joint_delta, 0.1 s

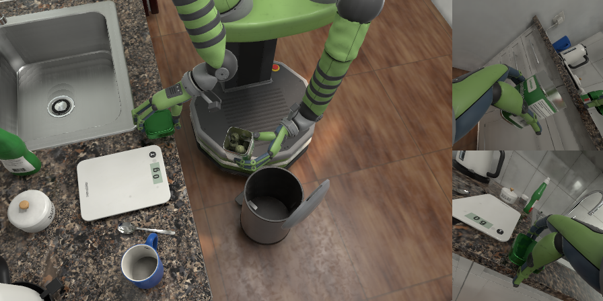R joints 7 28 -1 132 88 -74 -21, 456 -457 937, -1 -32 -95, 0 -95 32, 86, tips 15 -10 146, 23 91 144, 6 91 144. L joints -30 83 -13 102 -41 -71 94, 497 -244 804, -28 -95 -13, -95 24 21, 81, tips 15 7 145, 23 -88 144, 5 -89 144. Torso joints 506. Camera 1052 -443 1837, -46 13 -88, 26 97 1

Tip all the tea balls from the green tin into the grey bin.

R508536494502471512544484t502529504i498477497m500486497 L530536474506477495500485t501477504i499521497m500512498
